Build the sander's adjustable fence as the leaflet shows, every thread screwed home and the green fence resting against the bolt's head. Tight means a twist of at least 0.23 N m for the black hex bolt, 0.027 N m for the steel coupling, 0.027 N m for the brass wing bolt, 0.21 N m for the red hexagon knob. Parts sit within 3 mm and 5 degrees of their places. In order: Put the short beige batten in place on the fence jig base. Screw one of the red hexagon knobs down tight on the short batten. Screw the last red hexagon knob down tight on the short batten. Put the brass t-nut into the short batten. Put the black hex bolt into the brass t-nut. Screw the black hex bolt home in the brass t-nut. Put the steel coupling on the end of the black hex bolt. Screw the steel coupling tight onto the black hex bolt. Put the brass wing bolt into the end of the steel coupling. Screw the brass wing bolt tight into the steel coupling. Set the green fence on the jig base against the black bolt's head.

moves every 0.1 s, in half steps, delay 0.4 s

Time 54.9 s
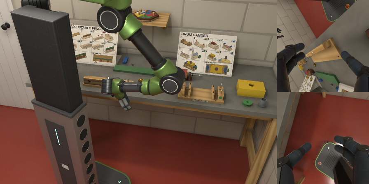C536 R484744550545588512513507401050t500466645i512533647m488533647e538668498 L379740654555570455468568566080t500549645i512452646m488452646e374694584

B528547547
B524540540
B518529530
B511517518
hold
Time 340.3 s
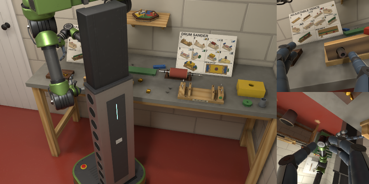C536 R360729660500567426589534531026t500478646i512521647m488521647e440708651 L400761633522500598592532480112t500565646i512436647m488436647e405709516

L533514487492496458500t500489500i500511500m500511500
L533514489492496461500t500489500i500511500m500511500
L525512503493498472500t500489500i500512500m500512500
L518508516t500488500i500512500m500512500
L511502527t500488500i500512500m500512500
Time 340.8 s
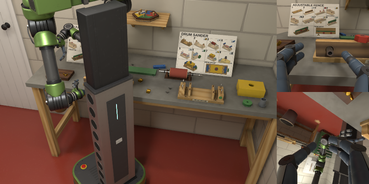C536 R360729660500567426589534531026t500478646i512521647m488521647e440708651 L406764629518500598598504482080t500549646i512452647m488452647e398709513

L510500528t500488500i500512500m500512500
L507500522t500495499i500504499m500504499
L508500517t500496500i500503500m500503500
Lt500495499i500503499m500503499
Lt500489497i500508498m500508498
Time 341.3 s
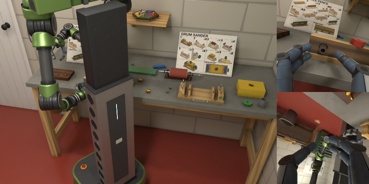C536 R359729660500567426589534531026t500478646i512521647m488521647e440708651 L411766631517500599598485484046t500532646i512469647m488469647e389711515

Lt500497500i500502500m500502500
Lt500502501
Li500498501
hold
Lt500495500i500504500m500504500
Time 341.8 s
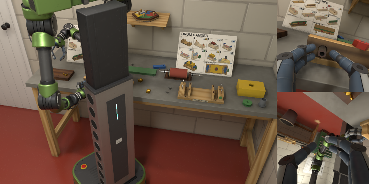C536 R360729660500567426589534531026t500478646i512521647m488521647e440708651 L412767634517500599598485484027t500521645i512477646m488478646e387712517

hold
Lt500494500i500505500m500505500
Lt500495500i500505500m500505500
Lt500495500i500504500m500504500
Lt500495500i500505500m500505500
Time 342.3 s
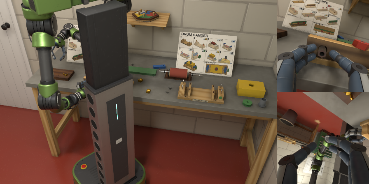C536 R360729660500567426589534531026t500478646i512521647m488521647e440708651 L412766634517500599598486483027t500522646i512478646m488478646e387712517

Lt500499500i500505500m500505500
Li500505500m500505500
Li500499500m500505500
Lt500495498i500502499m500501499
Lt500490496i500505498m500504498
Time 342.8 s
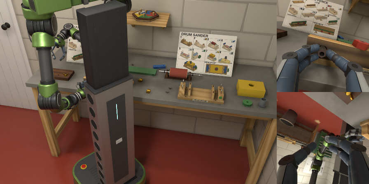C536 R360729660500567426589534531026t500478646i512521647m488521647e440708651 L412766634517500599598486483012t500514646i512485646m488485646e387712517

Lt500488495i500508497m500505497
Lt500490496
Lt500490496m500506497
L499500498501500502500m500506498
L499498498504500512500t500491497i500506498m500505498
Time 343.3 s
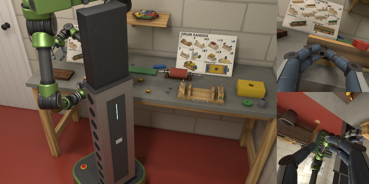C536 R360729660500567426589534531026t500478646i512521647m488521647e440708651 L412766634517500599598486483008t500513645i512487646m488489646e387712517

L500498497506498523500t500490496i500507497m500506498
L500498497508498532500t500488495i500508497
L499500498507500535500t500487495i500508497m500508497
L499500498507500538500
L499498498507500538500
L499498498506500531500m500507497
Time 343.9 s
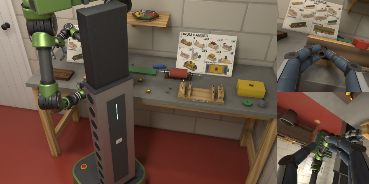C536 R360729660500567425589534531026t500478646i512521647m488521647e440708651 L412766634517500599598491483007t500513645i512488646m488489646e387712517

L499498498505500522500
L502500499500500500500
hold
hold
hold
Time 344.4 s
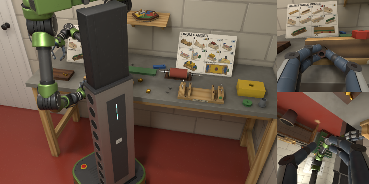C536 R360729660500567425589534531026t500478646i512521647m488521647e440708651 L412766634517499599597516483006t500512645i512489646m488490646e387711515

hold
Lt500489495i500507497
Lt500495498i500503499m500503499
Lt500501500i500499500m500499500
Lt500502500i500498500m500498500
Lt500503500i500497500m500497500
Lt500503500i500496500m500496500
L502498499t500510500i500490500m500489500
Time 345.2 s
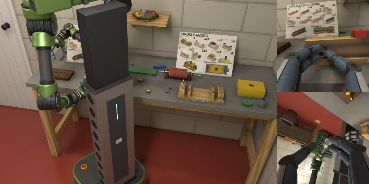C536 R360729660500567426589534531026t500478646i512521647m488521647e440708651 L412767634517499599597516483007t500513645i512488646m488489646e387711515

Lm500488500
Lt500506500i500494501m500491501
Lm500497501
hold
hold
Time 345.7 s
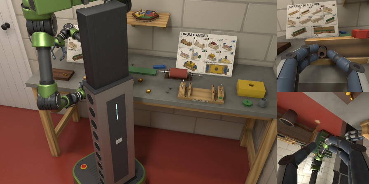C536 R360729660500567426589534531026t500478646i512521647m488521647e440708651 L412766634517499599597516483022t500520646i512481646m488482646e387711515

hold
R508496504501506507500 L494492479499500498500
R519496511504516518500 L481480454496498495500
R530514512511522527500 L461464441483492485500
R536542507518524532500 L447452450469484474500
R538572500523522535500 L434454478457476465500
R539592497529522536500 L425464506450472463500
R540598499533522535500 L416474533449470464500
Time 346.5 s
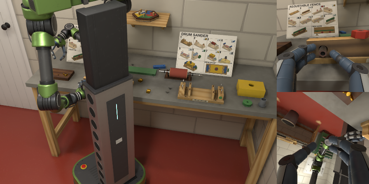C536 R360729661496567426589537528026t500478646i512521647m488521647e442709650 L411765632517499599597515483030t500524646i512477647m488477647e389709512

R543598499538522531500 L411478553450466463500
R554584500539524530500 L413482561451466465500
R567566501538526529500 L419484565453466463500
R572524501526524526500 L426488558453468463500
R567474503506520521500 L435496554453470463500
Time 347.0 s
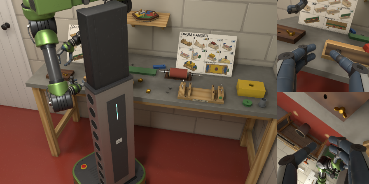C536 R367743662467574441582554522026t500478646i512521647m488521647e459717637 L397758628504526597600491498030t500524646i512477647m488477647e407703506

R551432506487512516500 L445502546453472463500
R536410507475504510500 L451510541450472463500
R525402506467498503500 L456512535447472463500
R522400505464494500500 L459514532444470465500
R527402504465490497500 L461512528443468466500
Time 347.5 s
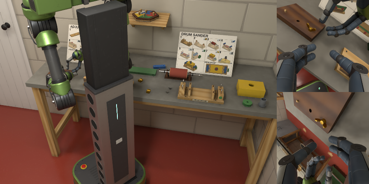C536 R379753663445575465574564521026t500478646i512521647m488521647e475719618 L380756640495558582591470527030t500524646i512477647m488477647e406709516

R534404504468490498500 L463506527442464469500
R538410500471490495500 L465498530443460474500
R540416496473492496500 L467490536444458478500
R537422496477494493500 L476478547445454485500
R536428497479498493500 L485466558445454492500
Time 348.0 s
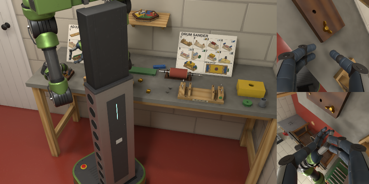C536 R385733664442564450571570507026t500478646i512521647m488521647e474719619 L371759647499584554574464557030t500524646i512477647m488477647e398716531

R534436501482504494500 L497458567449452500500
R531446501485510494500 L505454570457454504500
R527454502489514496500 L510470558471462505500
R523462500492514496500 L510496538484474505500
R517472499495512497500 L507510518492486503500
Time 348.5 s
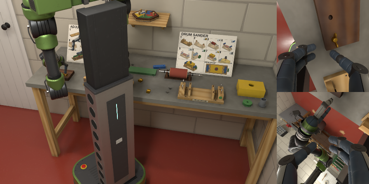C536 R393716664447556436574567497026t500478646i512521647m488521647e472719624 L364758655502599516548485586030t500524646i512477647m488477647e387719552

hold
L500504500
hold
hold
hold
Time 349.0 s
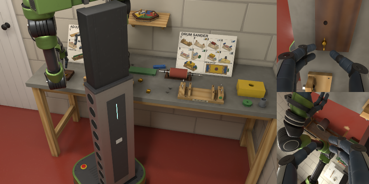C536 R398706664443552436575564485026t500478646i512521647m488521647e473719622 L365753666498600495525506597030t500524646i512477647m488477647e382717570

R500498497 L500522497500498500500
L499544496
L498558497500496500500
L497554500500496500500
L497544500
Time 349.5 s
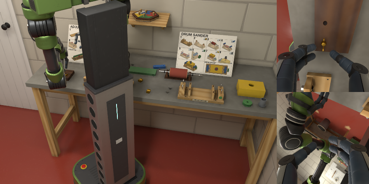C536 R399706664443552437576564484026t500478646i512521647m488521647e473719622 L365754666498600494525506597030t500524646i512477647m488477647e382717571

L499532498
L500520497
hold
hold
L500502497
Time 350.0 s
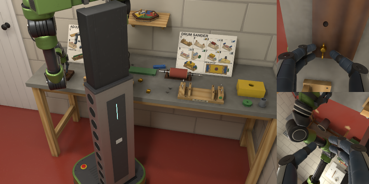C536 R399706664443552437576564484026t500478646i512521647m488521647e473719622 L365764666498600494522506597030t500524646i512477647m488477647e382717569

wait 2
Lt500496501i500506500m500505500
Lt500496501
Lt500495500i500506500m500506500
Lt500494500i500506500m500506500
Lt500494500i500506500m500506500
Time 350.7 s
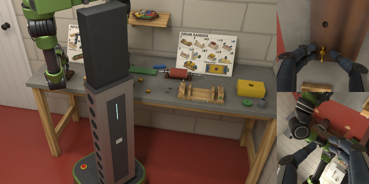C536 R399706664443552437576564484026t500478646i512521647m488521647e473719622 L365766666498600494522506597029t500523645i512477647m488477647e382717569

Lt500494500i500506500m500506500
Lt500494500i500507500m500506500
Lt500494500i500507500m500506500
Lt500494500i500507500m500506500
Lt500498499i500503499m500502499
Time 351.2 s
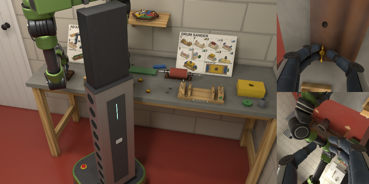C536 R399706664443552437576564484026t500478646i512521647m488521647e473719622 L365766666499600495522506597013t500516646i512486647m488486647e382717569

Lt500495497i500504497m500504497
Li500504497
Lm500503499
Lm500503499
hold
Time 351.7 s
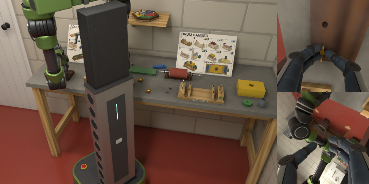C536 R399706664443552437575564484026t500478646i512521647m488521647e473719622 L365766666498600495522506597005t500513646i512491648m488490647e382717569

hold
L499472496
L497446490503504500500
L489444470514520499500
L483466447527538496500
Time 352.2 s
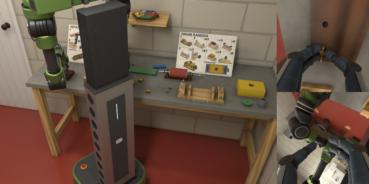C536 R399706664443552437576564484026t500478646i512521647m488521647e473719622 L365766666498600494522506597004t500512645i512492647m488490647e382718569

L484494431540548499500
L491508431550548501500
L503512436553544506500
L517512441554542510500
L530512445554542516500
